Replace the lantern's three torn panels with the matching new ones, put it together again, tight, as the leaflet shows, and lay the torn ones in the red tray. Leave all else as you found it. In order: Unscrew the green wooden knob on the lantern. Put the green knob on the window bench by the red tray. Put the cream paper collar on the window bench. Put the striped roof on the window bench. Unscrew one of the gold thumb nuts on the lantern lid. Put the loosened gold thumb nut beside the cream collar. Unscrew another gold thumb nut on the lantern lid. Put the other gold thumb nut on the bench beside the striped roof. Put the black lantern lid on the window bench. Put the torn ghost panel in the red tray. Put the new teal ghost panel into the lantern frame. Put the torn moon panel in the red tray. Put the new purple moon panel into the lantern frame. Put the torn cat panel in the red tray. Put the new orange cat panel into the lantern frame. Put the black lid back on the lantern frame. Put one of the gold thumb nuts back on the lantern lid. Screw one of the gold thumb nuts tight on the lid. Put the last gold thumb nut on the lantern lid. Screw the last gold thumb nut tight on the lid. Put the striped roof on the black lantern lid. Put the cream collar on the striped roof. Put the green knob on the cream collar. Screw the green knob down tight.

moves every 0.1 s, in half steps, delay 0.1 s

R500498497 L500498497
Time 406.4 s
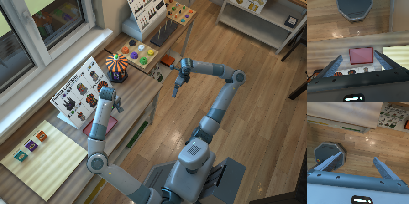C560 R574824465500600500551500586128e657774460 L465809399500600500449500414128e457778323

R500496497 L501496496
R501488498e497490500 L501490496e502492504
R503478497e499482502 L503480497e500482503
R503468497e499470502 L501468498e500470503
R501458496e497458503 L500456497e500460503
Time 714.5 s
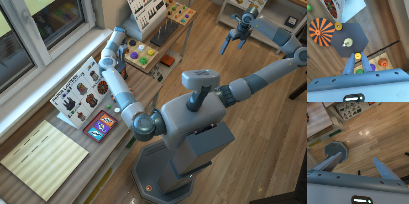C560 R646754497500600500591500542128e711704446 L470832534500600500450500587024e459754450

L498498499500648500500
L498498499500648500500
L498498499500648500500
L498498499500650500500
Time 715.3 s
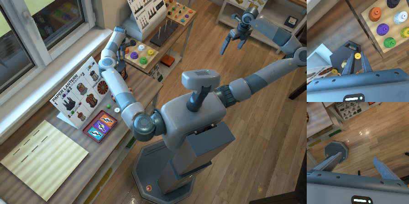C560 R646754497500600500591500542128e711704446 L470832534500600499591500542024e459754450

L500498497500648500500
L500498497500648500500
L500498497500648500500
L500498497500648500500
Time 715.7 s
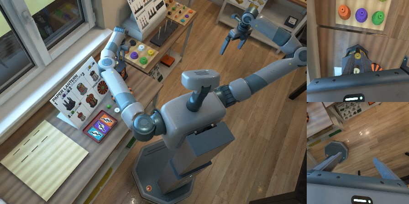C560 R646754497500600500591500542128e711704446 L470832534500600500593500462024e458755449

L500498497500650500500
L501498498500650500500
L500498497500650500500
L500496497498648499500
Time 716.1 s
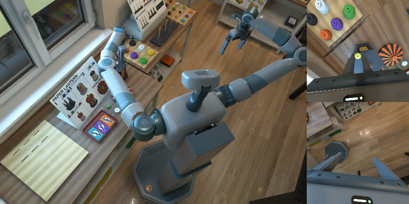C560 R646754497500600500591500542128e711705446 L470832534499600500535500406024e458755449

L500498497498648499500
L500498497498648499500
L500498497500648500500
L500498497500648500500
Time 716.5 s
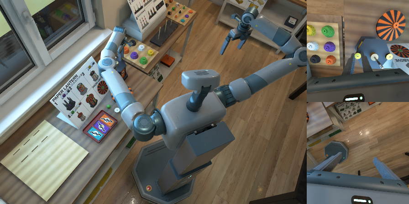C560 R646754497500600500591500542128e711705446 L470832534500600500455500411024e459755449

L500498497500650500500
L500498497500642500500
L500498497500604500500
hold
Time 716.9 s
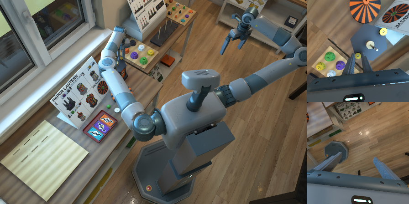C560 R646754497500600500591500542128e711704446 L470832534500600500404500473024e459755450

hold
hold
L500498497500502500500
hold
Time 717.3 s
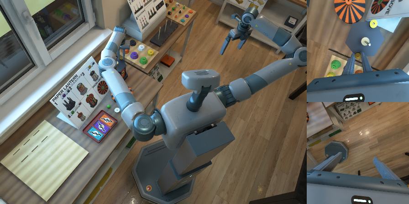C560 R646754497500600500591500542128e711704446 L470832534500600500400500497024e459755450

hold
L500498497500500500514
L500498497500500500511
hold
hold
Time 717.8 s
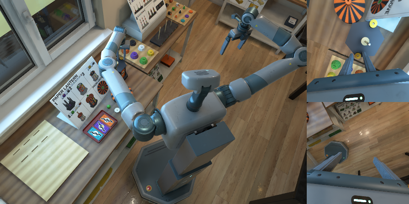C560 R646754497500600500591500542128e711704446 L470832534500600500400500498035e459755450

L498498496500476500500
L500498494500436500500
L500498494500396500500
L501498496500374500500
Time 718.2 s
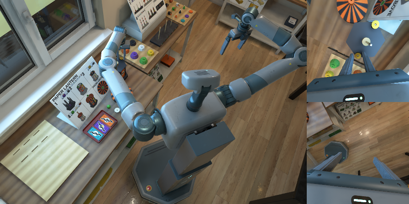C560 R646754497500600500591500542128e711704446 L470832534500600500401500486035e459755450

L500498497500364500500
L500498497500362500500
L500498497500360500500
L500498497500360500500
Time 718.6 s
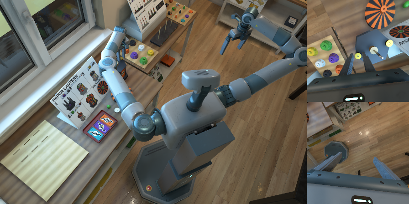C560 R646754497500600500591500542128e711704446 L470832534500600500435500424035e459755450

L500498497502360501500
L500498497502360501500
L498498496502360501500
L497498497500360500500
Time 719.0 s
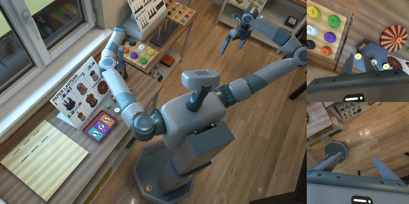C560 R646754497500600500591500542128e711704446 L470832534499600500507500400035e459755450

L498498499501360498500
L500498497501360498500
L501496496500360500500
L501496496500360500500e508494506
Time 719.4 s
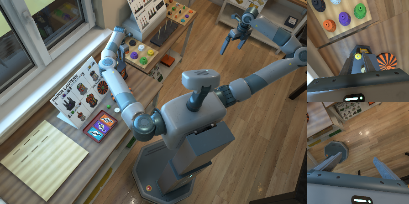C560 R646754497500600500591500542128e711704446 L470832534500600500575500434035e459755450

L501496496500360500500
L500496497502360501500
L500498497502360501500
L498498496500360500500
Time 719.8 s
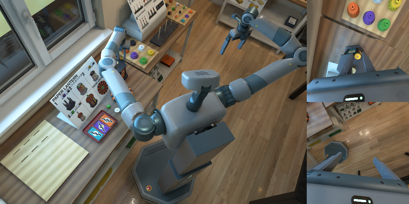C560 R646754497500600500591500542128e711705446 L470832534500600500600500506035e459754450

L500498494500360500500
L500498494500360500500
L500498497500360500500
L500498497500360500500
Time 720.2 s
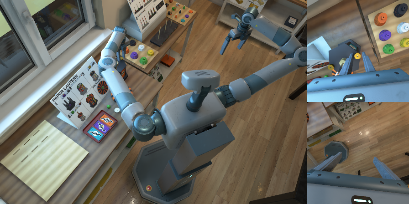C560 R646754497500600500591500542128e711705446 L470832534500600500566500575035e459754450

L500498497500360500500
L500498497500360500500
L500498497500360500500
L500498497500360500500
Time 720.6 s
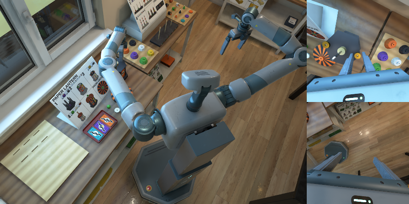C560 R646754497500600500591500542128e711705446 L470832534500600500495500600035e459754450

L500498497500382500500
L498498496500424500500
hold
hold
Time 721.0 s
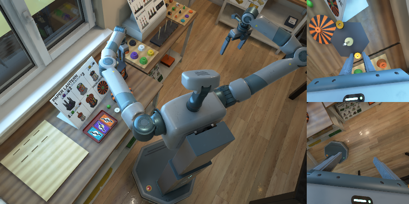C560 R646754497500600500591500542128e711705446 L470832534500600500434500575035e459754450

hold
hold
L501498496500500500465
hold
